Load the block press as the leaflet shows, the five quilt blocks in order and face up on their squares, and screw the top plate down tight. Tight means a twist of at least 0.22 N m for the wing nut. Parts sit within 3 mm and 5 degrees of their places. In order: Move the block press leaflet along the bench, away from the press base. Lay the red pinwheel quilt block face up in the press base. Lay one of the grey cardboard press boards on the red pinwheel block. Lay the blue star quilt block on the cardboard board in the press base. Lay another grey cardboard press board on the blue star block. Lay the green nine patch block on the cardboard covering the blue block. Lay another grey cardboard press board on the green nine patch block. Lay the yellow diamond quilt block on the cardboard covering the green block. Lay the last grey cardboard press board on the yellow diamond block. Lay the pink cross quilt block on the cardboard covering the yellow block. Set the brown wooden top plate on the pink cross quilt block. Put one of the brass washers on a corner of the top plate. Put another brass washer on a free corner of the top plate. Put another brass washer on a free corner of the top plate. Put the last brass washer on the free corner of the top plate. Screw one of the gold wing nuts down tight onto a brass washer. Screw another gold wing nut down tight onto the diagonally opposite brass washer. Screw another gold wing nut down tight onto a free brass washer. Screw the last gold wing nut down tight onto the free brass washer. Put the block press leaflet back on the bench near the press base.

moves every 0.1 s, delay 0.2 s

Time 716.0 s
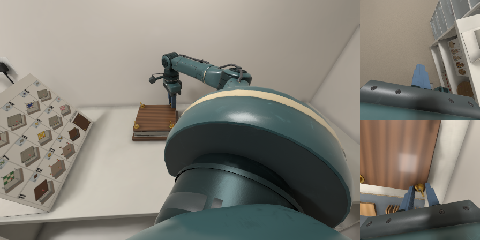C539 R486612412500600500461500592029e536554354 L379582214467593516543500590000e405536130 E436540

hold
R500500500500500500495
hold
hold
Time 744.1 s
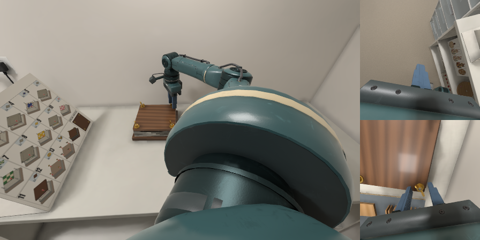C539 R486612412500600501461499592041e536554354 L379581214467593516543500590000e405536130 E436540

hold
hold
hold
hold
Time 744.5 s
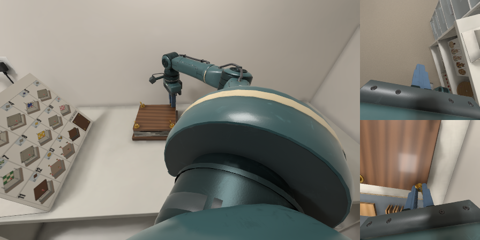C539 R486612412500600500461500592013e536554354 L379581214467593516543500590000e405536130 E436540

hold
R500500500500506500500
R499500500500517500500
R499500500500525500500e501496500
R500500500500527500500
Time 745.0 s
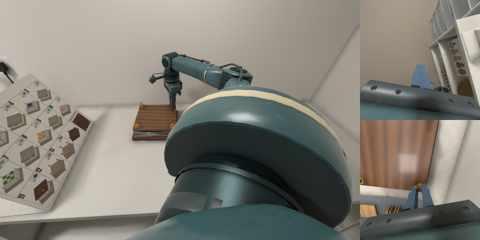C539 R486612412500600501467499594012e536554354 L379581214467593516543500590000e405536130 E436540

R500500500500523500500
R500500500500516500500
R500500500500511500500
R499500500500510500500
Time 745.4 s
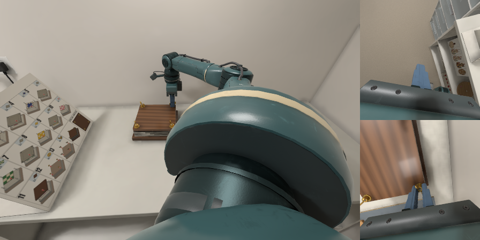C539 R487612412500600501501499600012e536553354 L379581214467593516543500590000e405536130 E436540

R499500500500509500500
R499500500500509500500
R499500500500509500500
R499500500500510500500
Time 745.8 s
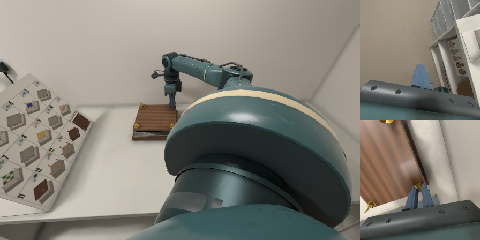C539 R487612412500600501515499599012e536553354 L378581214466593516543500590000e405536130 E436540

R499500500500510500500
R499500500500509500500
R499500500500509500500
R499500500500510500500
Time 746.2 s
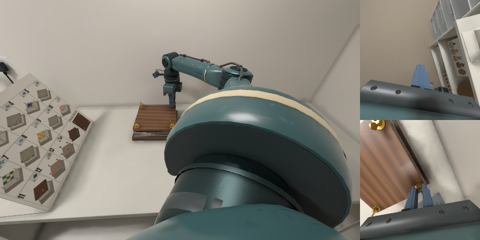C539 R487612412500600500528500596012e536553354 L378581214466593516543500590000e405536130 E436540

R499500500500510500500
R499500500500509500500
R499500500501509500500
R499500500500509500500
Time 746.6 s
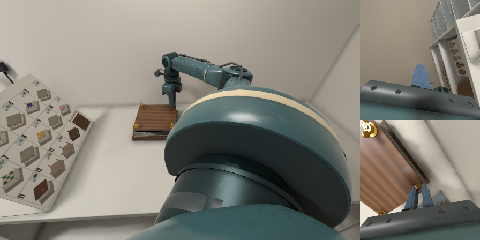C539 R487612412500600500541500591012e536553354 L378581214466593516543500590000e405536130 E436540

R499500500500509500500
R499500500500510500500
R499500500500509500500
R499500500500506500500
